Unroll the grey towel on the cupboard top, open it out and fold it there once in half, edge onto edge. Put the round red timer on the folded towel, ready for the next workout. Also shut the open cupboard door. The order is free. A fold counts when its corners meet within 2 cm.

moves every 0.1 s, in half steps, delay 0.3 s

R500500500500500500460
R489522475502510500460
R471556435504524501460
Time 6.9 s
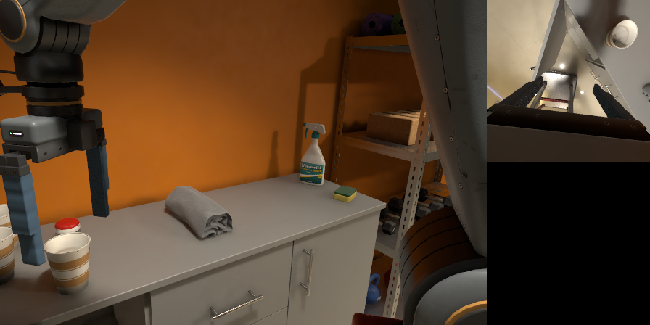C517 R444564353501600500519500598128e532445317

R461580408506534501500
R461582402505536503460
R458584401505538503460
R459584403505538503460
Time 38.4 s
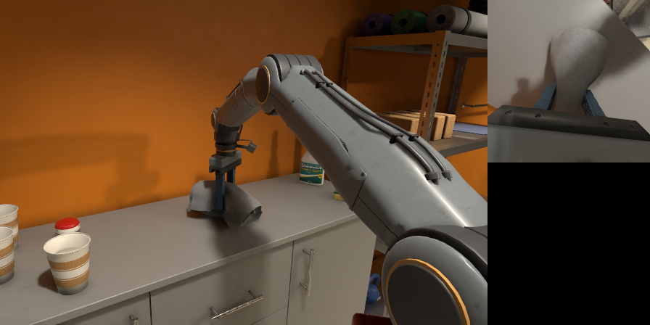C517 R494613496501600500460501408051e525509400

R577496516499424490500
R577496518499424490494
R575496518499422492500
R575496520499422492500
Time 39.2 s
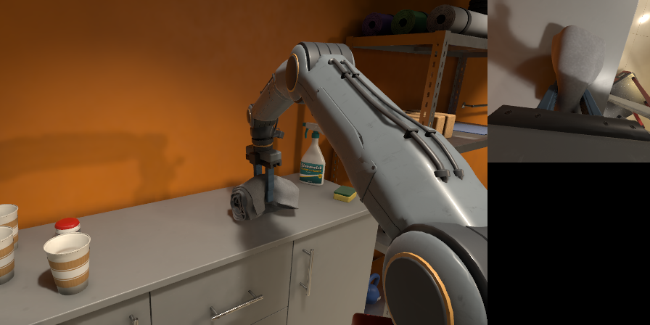C517 R527610503508600505564499423044e539504401

R569496529494424487500
R568498527492424487494
R569498529492424487500
R569502531494424487500
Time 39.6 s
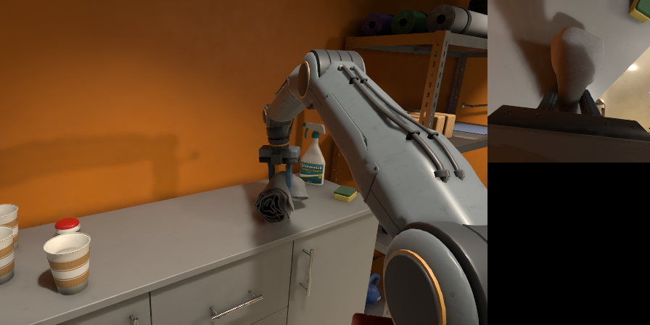C517 R542609509512599507595491469042e545507404

R565510530494426487500
R552522523495442491494
R536536515497460492500
R523546509499476494500
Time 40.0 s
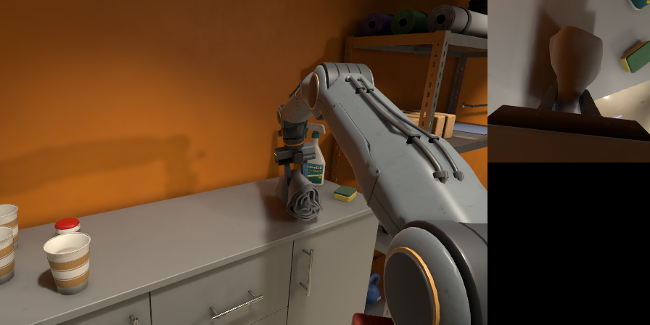C517 R557610515516598510595482524041e551513406

R513548504499486496500
R506532503500492498500
hold
R500506498
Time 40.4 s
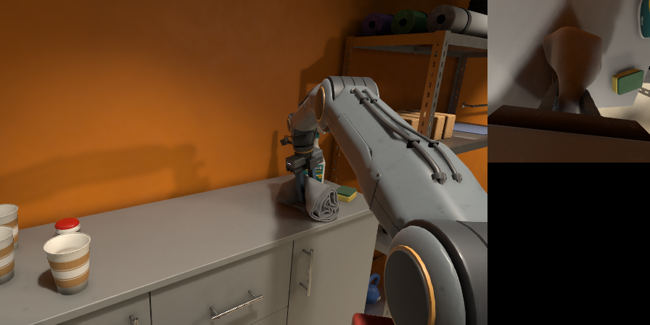C517 R566617519518598512582478552040e554519408

hold
hold
hold
R500506498498498500540
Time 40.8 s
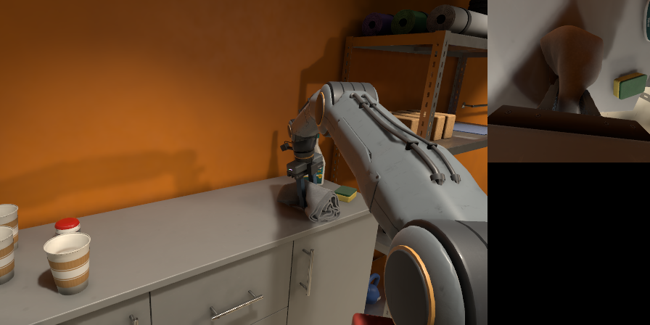C517 R566620520518597513581477554040e555521409

R500504498498498500540
R500504498500500500540
R500502498500500500540
R500498500500500500530
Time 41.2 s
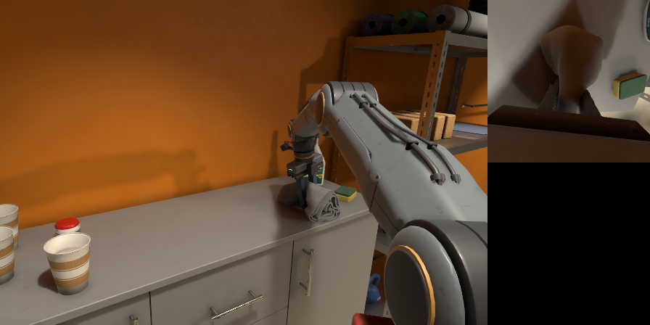C517 R566620520518597513581478555040e555521409

R498492498
R491460495
R485426490
R482408486
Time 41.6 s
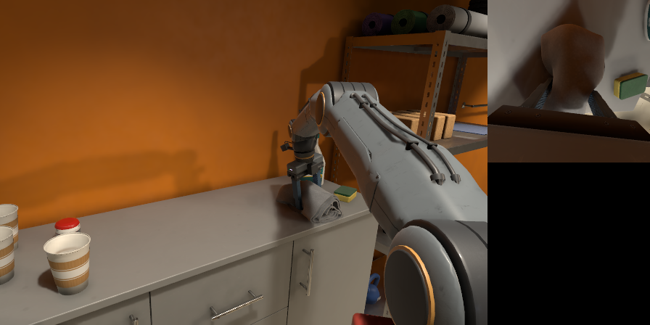C517 R567620520518597513581478555080e555521409

R482408486
R482408486
R484416486
R491446491
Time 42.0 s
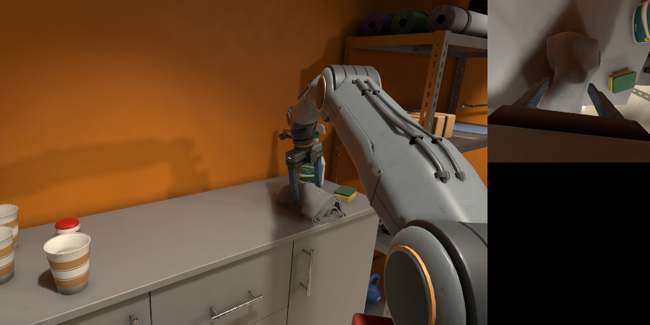C517 R564607518518597513581477555099e554511406

R497480496
R500500500
hold
R502502502500500502460
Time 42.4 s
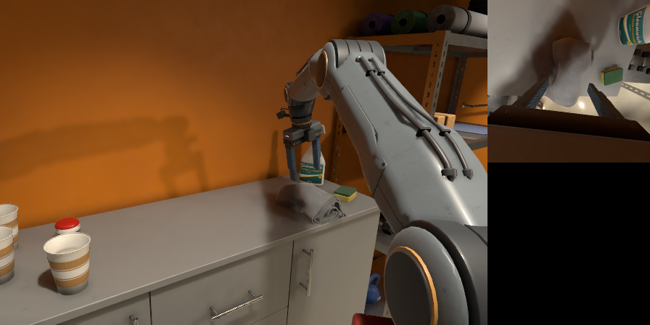C517 R561590515518597513581477555099e552502402

R513508506499498510460
R524512511498498518460
R530518514497498525460
R528518514499498524460
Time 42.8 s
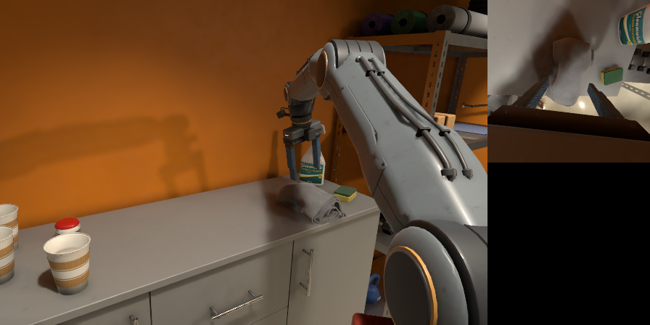C517 R561590516518598513581478555099e552502402

R526520515499498522500
R520522513499498520500
R514538512500500514500
R503546508
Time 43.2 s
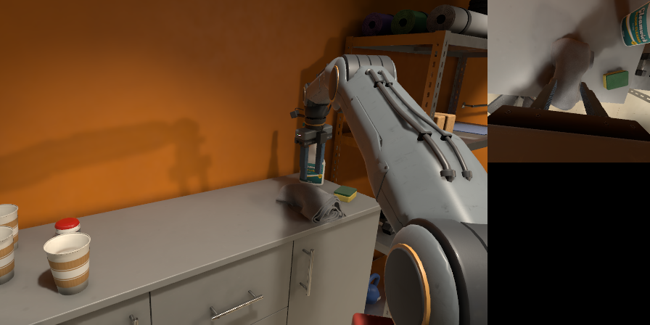C517 R567594518502599512582491556059e560509405

R497548506
R497546506
R497530505
R498508502500500500497
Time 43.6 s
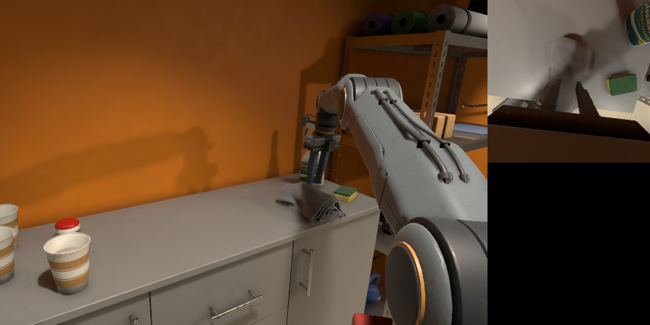C517 R569601521492599511583500556036e565519408

R500500500500500500490
R500502498500500500490
R500500500500500500490
R500502500500500500490
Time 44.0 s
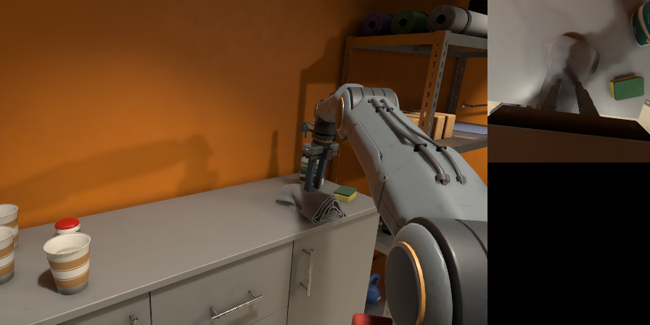C517 R569607522492599511583500556036e565523409

R500502500500500500490
R500498500500500500490
R500500500500500500490
R500500498500500500491
